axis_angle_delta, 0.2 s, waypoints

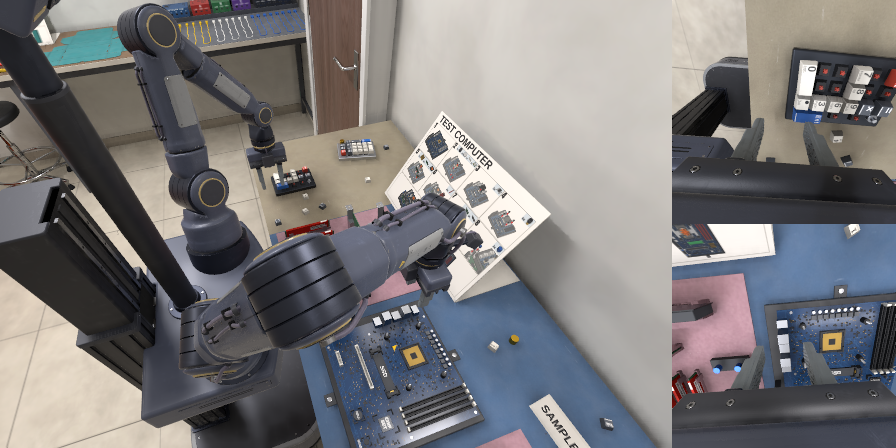R 461 -198 132, 0 0 -100, -2 -100 0, 47. L 250 340 54, 0 -20 -98, 100 -1 0, 48. Base. Camera 189 -512 770, 20 64 -74, 95 -32 -2

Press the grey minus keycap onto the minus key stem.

right position: -0.1 0.0 0.0; rotation: -0.76 -0.65 0.01 0.3
left position: -0.3 -2.0 1.4; rotation: 0.56 0.03 -0.83 0.9; gripper: 2.8
base: 0.0 0.0 0.0
